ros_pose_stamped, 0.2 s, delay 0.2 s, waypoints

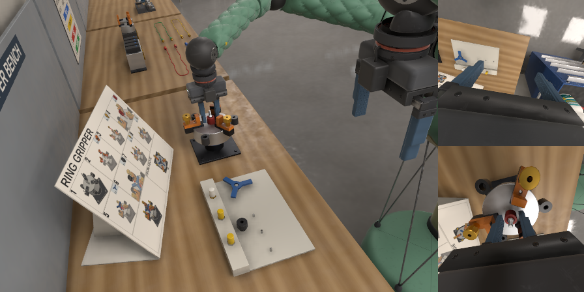R 833 -229 122, 0 0 -100, -100 -6 0, 33. L 655 301 376, 0 0 -100, 0 100 0, 110. Camera 964 657 686, -13 -78 -61, -97 24 -10
right_pose: {position: {x: 0.8329, y: -0.2289, z: 0.1222}, orientation: {x: 0.727, y: -0.686, z: -0.002, w: 0.001}}
right_gripper: {position: 0.0329}
left_pose: {position: {x: 0.6546, y: 0.3013, z: 0.3758}, orientation: {x: 0.000, y: -1.000, z: 0.000, w: 0.001}}
left_gripper: {position: 0.1100}

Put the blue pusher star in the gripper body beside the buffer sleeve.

right_pose: {position: {x: 0.8334, y: -0.2288, z: 0.1425}, orientation: {x: 0.727, y: -0.686, z: -0.002, w: 0.001}}
left_pose: {position: {x: 0.6551, y: 0.3018, z: 0.3754}, orientation: {x: 0.000, y: -1.000, z: 0.000, w: 0.001}}
